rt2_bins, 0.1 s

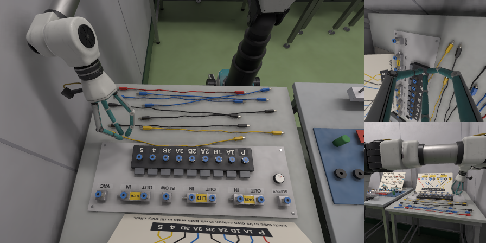R 528 -566 91, 41 15 -90, -85 41 -32, 11, tips 0 -12 199, 11 6 199, -10 6 199. Base. Camera 762 -381 654, -43 0 -90, 3 100 -1

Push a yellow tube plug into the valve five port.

0 128 128 128 128 128 128 237 128 128 128 128 128 128 128 128 128 128 128 128
